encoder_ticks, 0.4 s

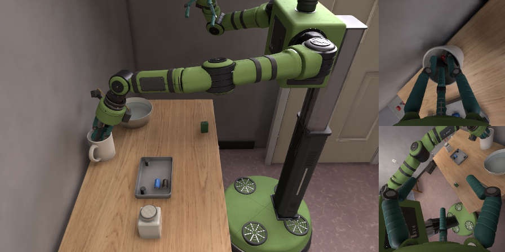R joints 60 33 -15 123 -77 88 4, 393 -48 376, 12 88 -45, 98 -19 -11, 102. L joints 89 20 -105 34 -88 55 -2, 744 266 84, 47 4 -88, -28 -94 -19, 25. Torso joints 830. Camera 447 985 715, 0 -77 -63, -100 1 0
2732,2426,1879,3445,1169,3045,2095,102,3059,2278,859,2434,1044,2669,2020,25,830

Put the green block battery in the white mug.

2735,2427,1880,3446,1170,3046,2097,102,3168,2364,806,2643,1032,2712,2139,25,829
